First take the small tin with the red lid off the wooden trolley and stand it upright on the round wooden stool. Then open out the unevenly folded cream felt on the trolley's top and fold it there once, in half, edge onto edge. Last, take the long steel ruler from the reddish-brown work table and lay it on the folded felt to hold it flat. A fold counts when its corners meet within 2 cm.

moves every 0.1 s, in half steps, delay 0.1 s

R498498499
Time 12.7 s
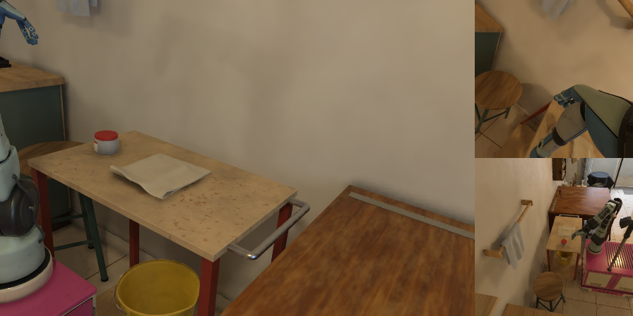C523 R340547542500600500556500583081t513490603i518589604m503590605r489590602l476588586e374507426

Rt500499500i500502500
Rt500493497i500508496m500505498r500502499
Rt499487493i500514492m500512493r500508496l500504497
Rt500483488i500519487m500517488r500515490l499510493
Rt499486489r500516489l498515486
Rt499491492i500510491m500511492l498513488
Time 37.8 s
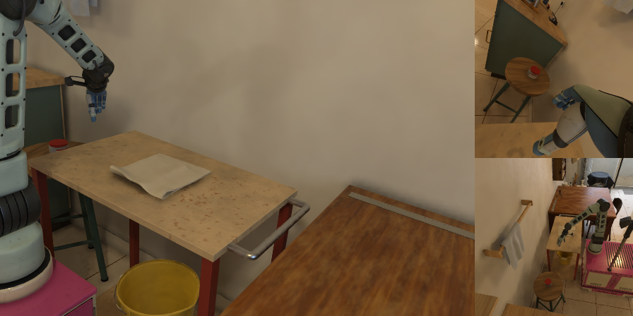C523 R392603557500600500464500593070t513498605i518581605m503580605r490581602l477582589e390507443

R578506433
R578506430
R578504430
R578504430
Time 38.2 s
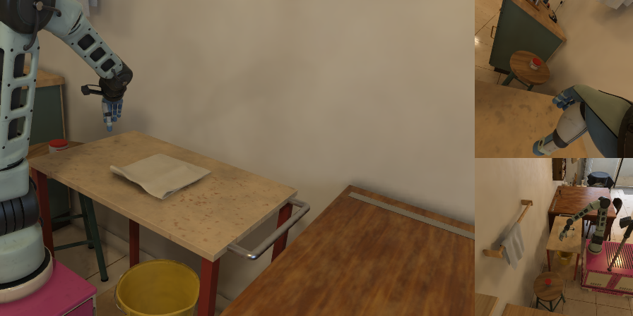C523 R409604542500600500464500593070t513498605i518581605m503580605r490581602l477582589e403510428

R577506432
R577506432
R578506430
R578504430
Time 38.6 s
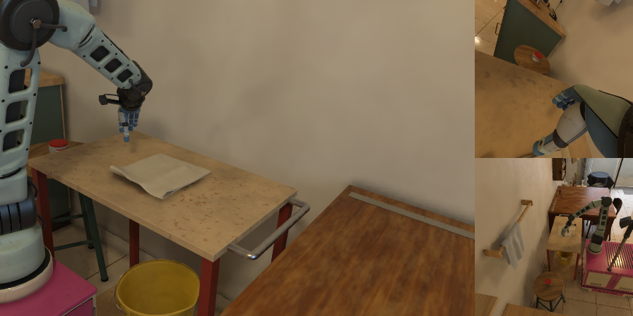C523 R426606527500600501464499593070t513498605i518581605m503580605r490581602l477582589e410514414

R578504433
R576504433
R569504438
R554502452
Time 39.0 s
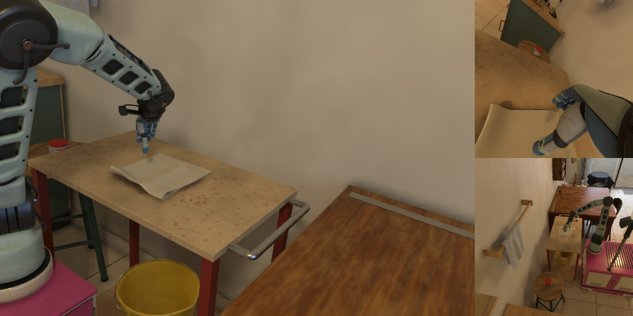C523 R443607512500600501464499593070t513498605i518581605m503580605r490581602l477582589e415519402

R536502467
R517500483
hold
hold
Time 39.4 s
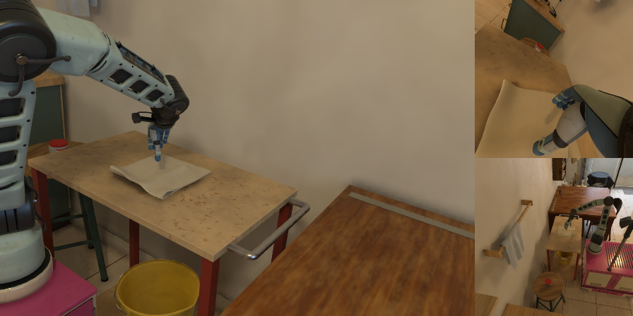C523 R452608504500600501464499593070t513498605i518581605m503580605r490581602l477582589e416522397

hold
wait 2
R496500502
hold
hold
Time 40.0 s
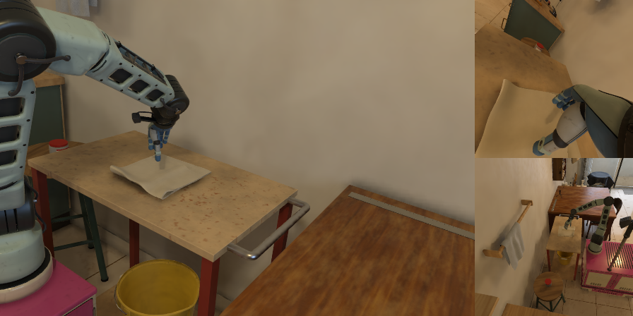C523 R452608504500600500464500593070t513498605i518581605m503580605r490581602l477582589e416522398

hold
R497514495
R493532489
R492546488
R493550489
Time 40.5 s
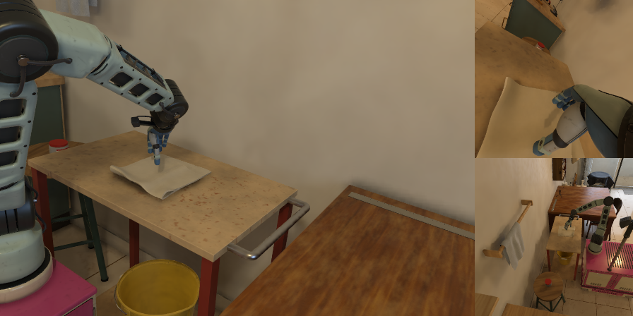C523 R451612503500600500464500593070t513498605i518581605m503580605r490581602l477582589e418522397

R497546492
R498536496
R498520499
hold
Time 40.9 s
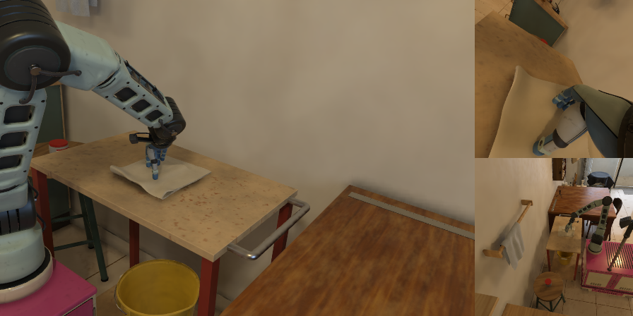C523 R451622502500600500464500593070t513498605i518581605m503580605r490581602l477582589e423525397

R497498500
hold
hold
R497502500
R497508500
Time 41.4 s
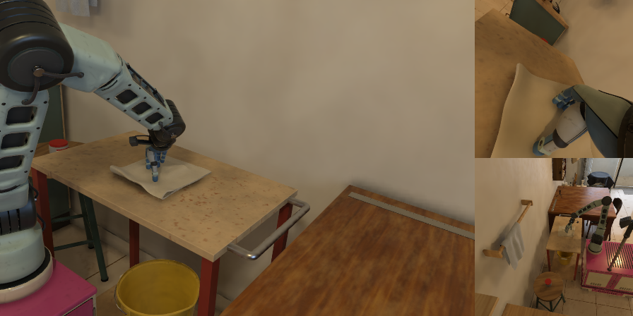C523 R451623502500600500464500593070t513498605i518581605m503580605r490581602l477582589e423525397

R498510499
R497498500
hold
hold
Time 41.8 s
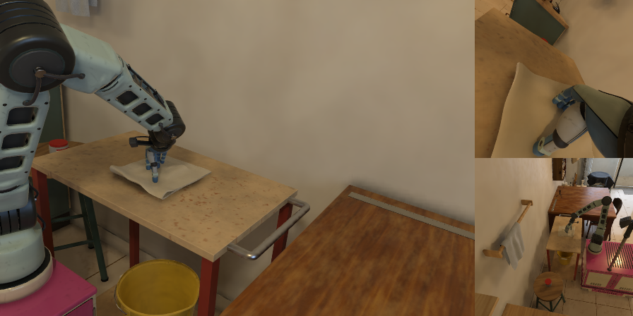C523 R451623502500600501464500593070t512498605i518581605m503580605r490581602l477582589e424525397

R498500499
Rm500501500
hold
hold
Rm500501501
R497502500
hold
hold
Rm500501500
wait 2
R499502502
R499502504500506500500
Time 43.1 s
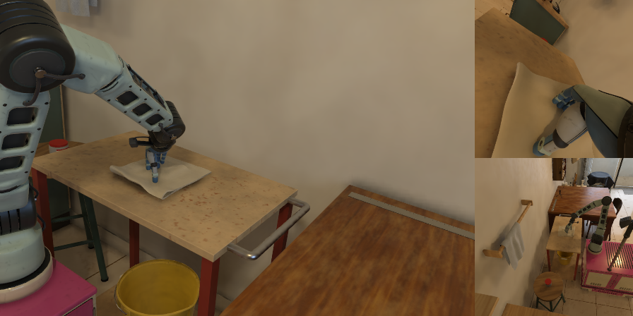C523 R451624502500600501464499593070t512498605i518581605m503580605r490581602l477582589e424525397

R499502507500516500500
R501502511500522500500t500502500i500500501
R501502514498526499500
R503504515498532499500t501503500
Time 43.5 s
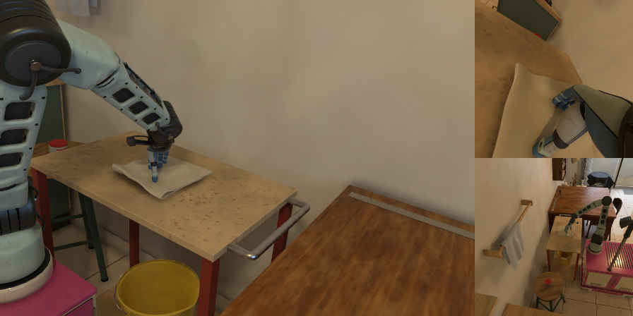C523 R451624504500600501475499597071t512497604i518580606m504581605r490581602l477582589e422523399

R503504515500534500500m499501500
R504502517500534500500i500501499
R503502518498534499500t501503500
R501504517498532499500
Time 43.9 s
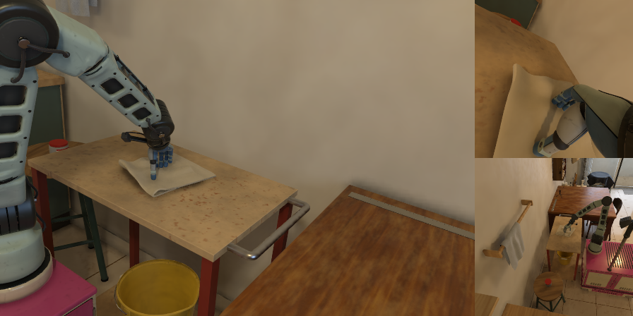C523 R452624507500600500499500600070t512498604i518579606m504581605r490581602l477582589e415518406

R501504517500534500500
R503502515500534500500t501501501i499502500
R503502515498534499500
R503502518498534499500i499502499
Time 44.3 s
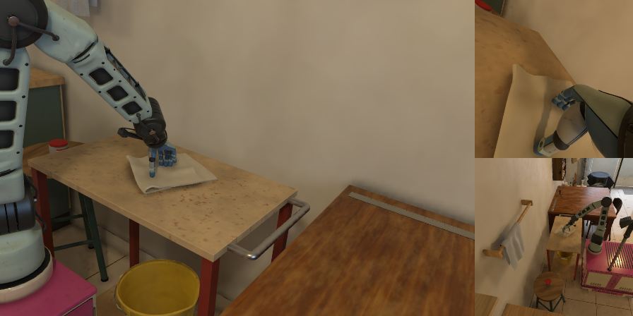C523 R453624511500600500523500597070t512498604i518580606m504581605r490581602l477582589e407513415

R503504518500534500500i500502499
R503504515500534500500m499500501
R501502514500534500500
R500502516500534500500t503503501i500502500
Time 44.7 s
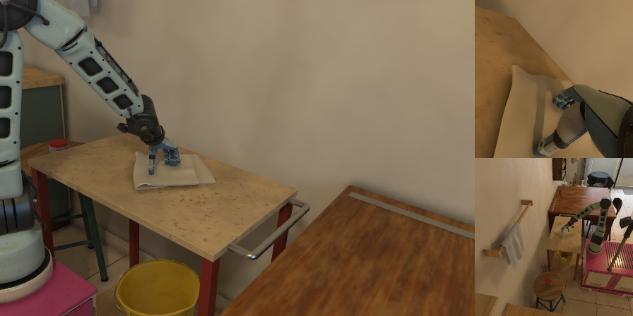C523 R454624514500600500543500590071t512497604i517580605m503581605r490581602l477582589e397509427

R493502520500532500500
R448506555
R404508581497498500500t503503500m500503500
R380508579493486502500i501500500
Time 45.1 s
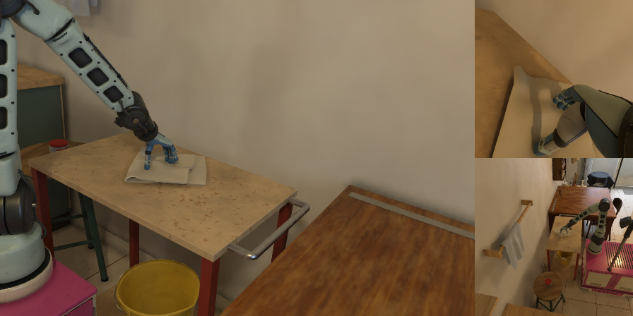C523 R449624523500600500560500580071t511498605i517583605m502580605r490581602l477582589e386507441

R400506546489496501500i501499500m502502500
R532504454487542494500t505502501i501498501m502501501
R599498418497578492500t504501500i501496501m503500501
R586498439508594499500t501500500i500495501m501499501
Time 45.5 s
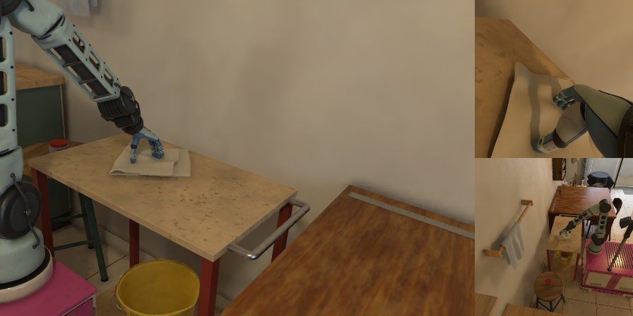C523 R442624526501600494567504574071t515500605i518584605m504583605r490581602l477582589e382507444

R541502477513582500500t500499500m500499501
R506506500508558499500t499499500i499496501m499499501
R485506508500538500500t499499500
R474504515497532500500
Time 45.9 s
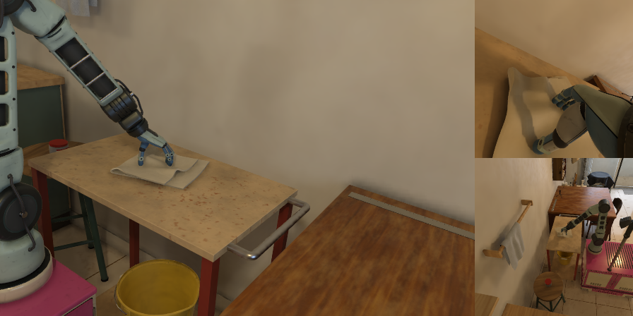C523 R448624522500600501594500535070t513499605i518580606m505582605r490581602l477582589e382507446

R463506521500528500500i500498500m499498500
R451506529500516500500m499497500
R445504534499506502500t502499500
R440504536t502498500m500497501
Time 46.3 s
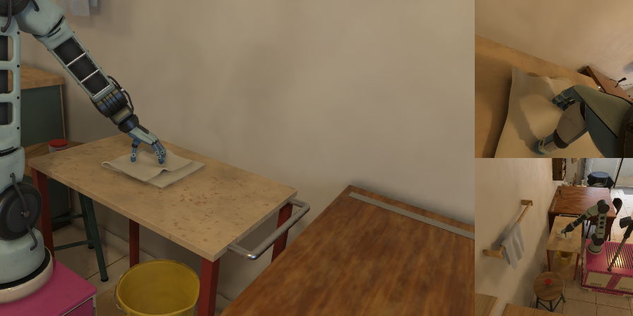C523 R440624527500600500598500519069t512499605i517580605m503582605r490581602l477582589e382507450

R439506537500502500500m500497501
R438504539
R440504536t503498500m500496500
R439506537500502503500m501496500
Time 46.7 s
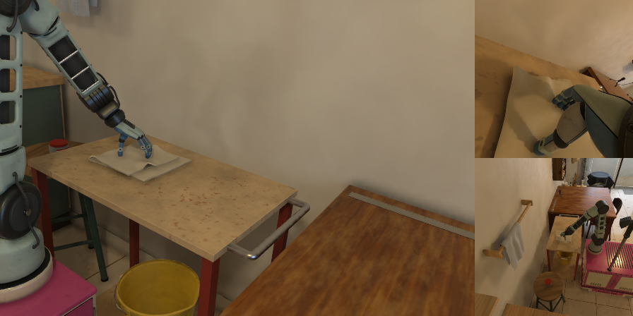C523 R428624535501600500598499518070t512498605i517580605m502581606r490581602l477582589e381507453

R438504539
R439504537i501500500
R440504536500502500500
R445506534
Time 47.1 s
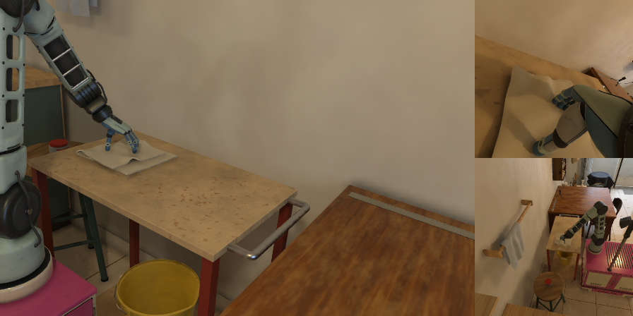C523 R416624543500600500599500517070t513497605i518580605m503580605r490581602l477582589e380508458

R451506529
R461504522t502500500m501498500
R474504515
R485506508
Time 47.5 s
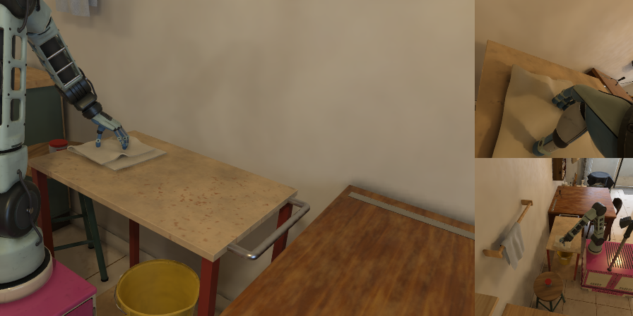C523 R407624549501600500599500516070t513498605i518580605m503580605r490581602l477582589e379509463

hold
Rm501498501
Ri499500500
R498498499
R498480499
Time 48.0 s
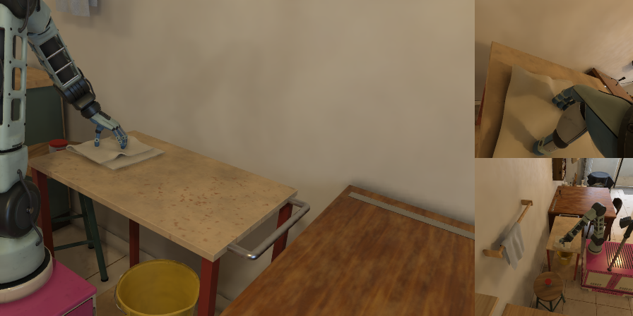C523 R406624550500600500599500516070t513498605i518581605m503581605r490581602l477582589e379509464

R500464497502504501500t502493499i500506500m501505500r500506500l500504498
R508460494500518503500t500487496i500514496m500515497r500513498l500511493
R515468489500530503500t499487495i500513495m499516496r500514497
R519480487500534503500t498491496i500507496
